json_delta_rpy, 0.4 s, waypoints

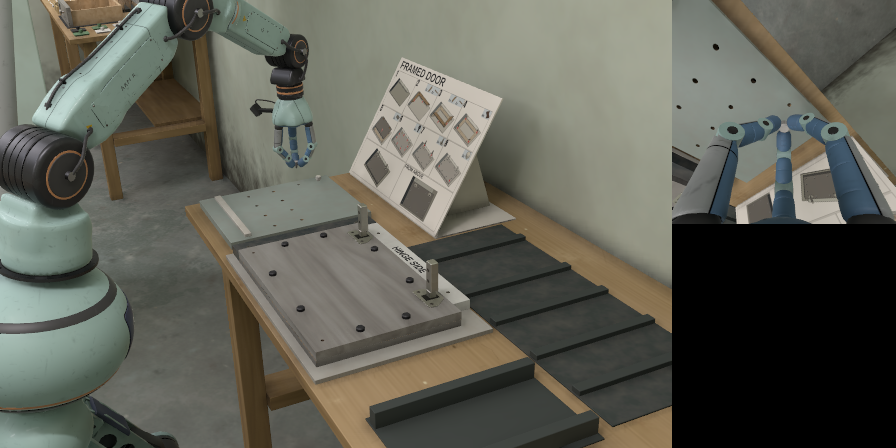R 516 330 63, 1 0 -100, 97 25 1, 9, tips 0 -13 146, 12 6 146, -10 6 146. Base. Camera -71 -1340 699, 34 84 -41, 92 -40 -5

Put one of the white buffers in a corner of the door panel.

{"arm": {"position": {"x": -39.5, "y": -93.0, "z": 22.2}, "rotation": {"roll": 0.0, "pitch": 0.6, "yaw": 0.1}, "grip": 0.00, "thumb": {"thumb_x": 0.0, "thumb_y": 4.7, "thumb_z": -2.4}, "index": {"index_x": -7.0, "index_y": -3.0, "index_z": -4.0}, "middle": {"middle_x": 6.8, "middle_y": -3.7, "middle_z": -3.6}}}
